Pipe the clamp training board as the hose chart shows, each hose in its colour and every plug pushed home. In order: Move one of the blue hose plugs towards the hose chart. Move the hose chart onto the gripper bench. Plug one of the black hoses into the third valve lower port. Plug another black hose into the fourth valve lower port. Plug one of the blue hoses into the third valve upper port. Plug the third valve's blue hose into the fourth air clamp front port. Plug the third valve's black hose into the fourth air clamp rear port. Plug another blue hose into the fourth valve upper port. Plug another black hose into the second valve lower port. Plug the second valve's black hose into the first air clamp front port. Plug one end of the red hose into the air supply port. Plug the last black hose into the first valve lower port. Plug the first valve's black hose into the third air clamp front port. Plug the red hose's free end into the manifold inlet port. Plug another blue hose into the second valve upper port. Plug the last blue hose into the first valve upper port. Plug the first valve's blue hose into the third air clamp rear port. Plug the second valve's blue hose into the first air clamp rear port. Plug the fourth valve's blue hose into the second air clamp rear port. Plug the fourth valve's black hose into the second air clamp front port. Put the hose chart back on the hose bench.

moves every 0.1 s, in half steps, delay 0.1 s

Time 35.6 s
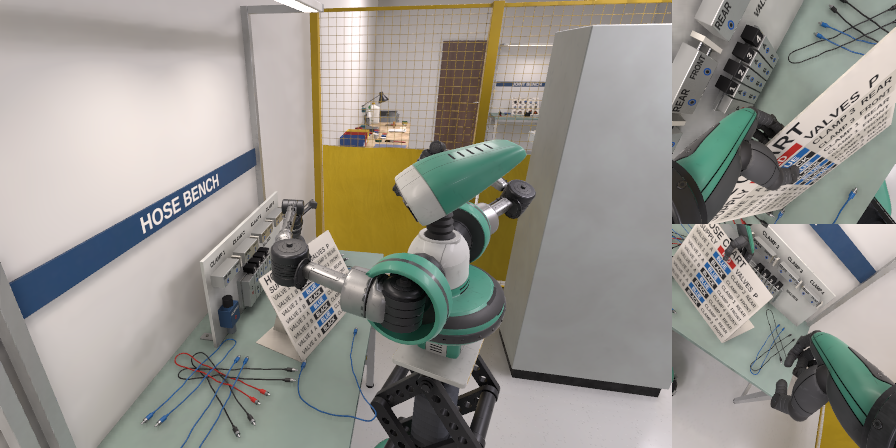C524 R570631600500600500401500512010t517529606i517565608m506543574r490540566l478539560e652613550 L470669543543587475566451443036t515479625i521428625m504428625r488427622l472424610e471620454

Lt500495500i500505500m500505500r500505500l500504500
Lt500495500i500505500m500505500r500505500l500504500
Lt500495500i500505500m500505500r500505500l500504500
Lt500495500i500505500m500505500r500505500l500505500
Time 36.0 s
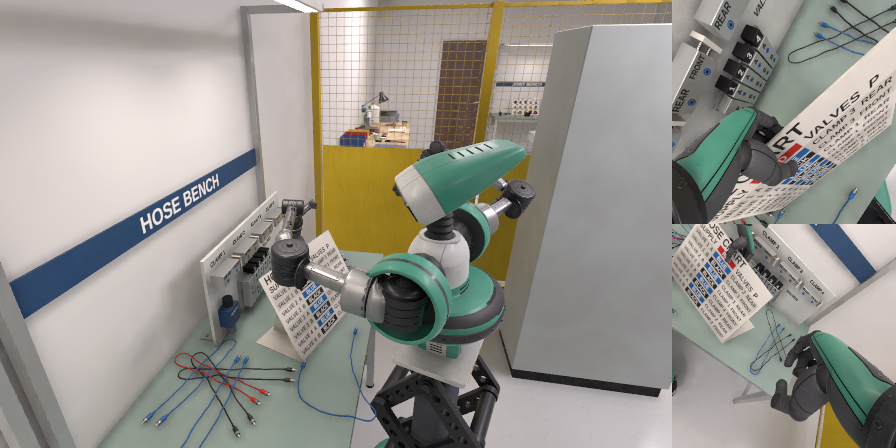C524 R570631600500600500401500512010t517529606i517565608m506543574r490540566l478539560e652613550 L470669543543587475566451443023t515472625i521434625m504434625r488433622l472429610e471620454

Lt500495500i500505500m500505500r500505500l500505500
Lt500495500i500505500m500505500r500505500l500506500
Lt500495500i500505500m500505500r500505500l500506500
Lt500495500i500506500m500505500r500505500l500506500
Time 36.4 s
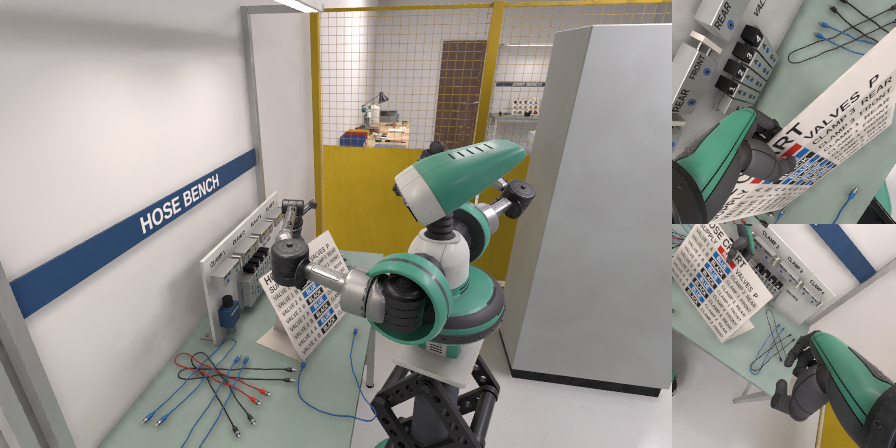C524 R570631600500600500401500512010t517529606i517565608m506543574r490540566l478539560e652613550 L470669543543587475566451443011t515466625i521440626m504440625r488440622l472436610e471620454

Lt500495500i500506500m500505500r500505500l500506500
Lt499495500i500506500m500505500r500505500l501506500
Lt499498500i500505500m500505500r500505500l501506500
Lt500492497i500505498m500501499r500506500l500506500
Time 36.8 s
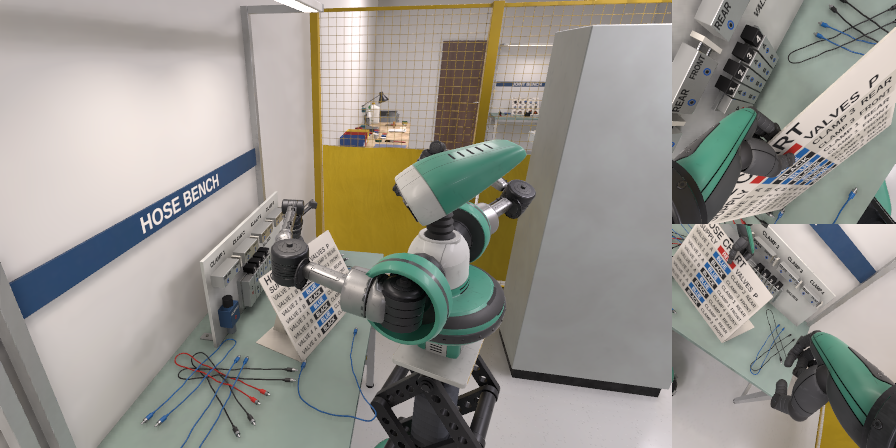C524 R570631600500600500401500512010t517529606i517565608m506543574r490540566l478539560e652613550 L470669543543587475566451443001t515462625i521446626m504447625r488446622l472444610e471620454

Lt502478490i499512494m500503497
L500490500t504466482i499518490m500506495
L500470502t505465481i499521490m500508496r501505497
L500444502i500522489r501507497l501501500
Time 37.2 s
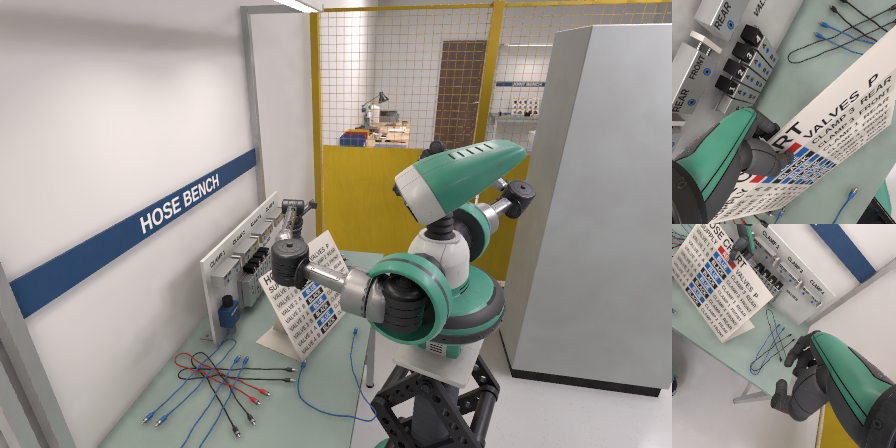C524 R570631600500600500401500512010t517529606i517565608m506543574r490540566l478539560e652613550 L470668543543587475566451443000t515458623i519446626m504447624r487450622l472449610e471619455

L502420500t504468482m501508496r501506497
L502426500i500523489r501504498
L502458500t504467482
Lr500501499
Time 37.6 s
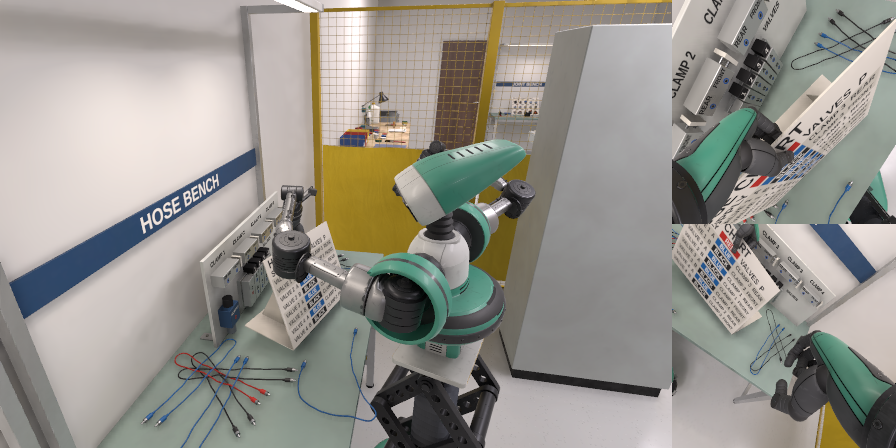C524 R570631600500600500401500512010t517529606i517565608m506543574r490540566l478539560e652613550 L470655543542587475566452443000t516459624i520446626m504449623r488453621l473450610e472614456

hold
hold
L494498486500502500500
L490496472
